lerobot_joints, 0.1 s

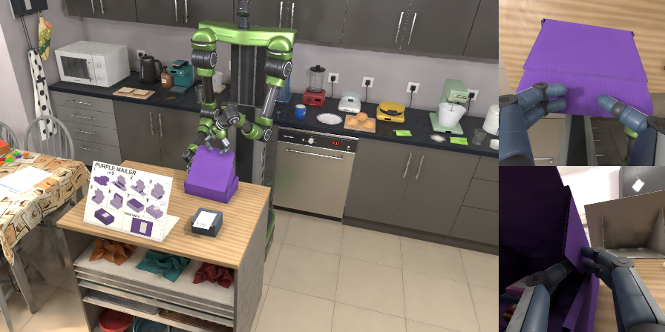R joints 3 -16 83 114 -63 -39, 518 -123 98, 96 19 21, 20 -98 -1, 0, tips 0 -10 145, 12 6 146, -12 7 145. L joints -20 16 116 40 -109 127, 491 3 224, 8 -3 -100, -5 -100 2, 40, tips 0 29 130, 12 -28 131, -12 -28 131. Torso joints 728. Base. Camera 2192 637 1249, -82 -22 -52, -28 96 4
{"right_j1.pos": 3.3, "right_j2.pos": -15.5, "right_j3.pos": 82.8, "right_j4.pos": 114.4, "right_j5.pos": -63.0, "right_j6.pos": -39.1, "right_grip.pos": 0, "right_thumb_x.pos": 0.0, "right_thumb_y.pos": -9.5, "right_thumb_z.pos": 144.7, "right_index_x.pos": 11.5, "right_index_y.pos": 6.0, "right_index_z.pos": 145.6, "right_middle_x.pos": -11.5, "right_middle_y.pos": 7.4, "right_middle_z.pos": 145.0, "left_j1.pos": -19.6, "left_j2.pos": 16.4, "left_j3.pos": 116.5, "left_j4.pos": 40.4, "left_j5.pos": -108.8, "left_j6.pos": 127.0, "left_grip.pos": 32, "left_thumb_x.pos": 0.0, "left_thumb_y.pos": 29.2, "left_thumb_z.pos": 129.7, "left_index_x.pos": 11.5, "left_index_y.pos": -27.7, "left_index_z.pos": 130.9, "left_middle_x.pos": -11.5, "left_middle_y.pos": -28.2, "left_middle_z.pos": 130.7, "t1.pos": 728.0, "forward.pos": 0.0, "left.pos": 0.0, "turn_left.pos": 0.0}

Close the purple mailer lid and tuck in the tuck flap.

{"right_j1.pos": 3.3, "right_j2.pos": -15.3, "right_j3.pos": 82.2, "right_j4.pos": 114.4, "right_j5.pos": -63.3, "right_j6.pos": -39.7, "right_grip.pos": 0, "right_thumb_x.pos": 0.0, "right_thumb_y.pos": -0.8, "right_thumb_z.pos": 140.7, "right_index_x.pos": 11.5, "right_index_y.pos": -2.0, "right_index_z.pos": 142.5, "right_middle_x.pos": -11.5, "right_middle_y.pos": 1.0, "right_middle_z.pos": 142.2, "left_j1.pos": -22.7, "left_j2.pos": 8.4, "left_j3.pos": 123.9, "left_j4.pos": 33.7, "left_j5.pos": -101.9, "left_j6.pos": 119.7, "left_grip.pos": 32, "left_thumb_x.pos": 0.0, "left_thumb_y.pos": 29.0, "left_thumb_z.pos": 129.6, "left_index_x.pos": 11.5, "left_index_y.pos": -27.9, "left_index_z.pos": 131.0, "left_middle_x.pos": -11.5, "left_middle_y.pos": -28.2, "left_middle_z.pos": 130.9, "t1.pos": 727.7, "forward.pos": 0.0, "left.pos": 0.1, "turn_left.pos": 0.0}
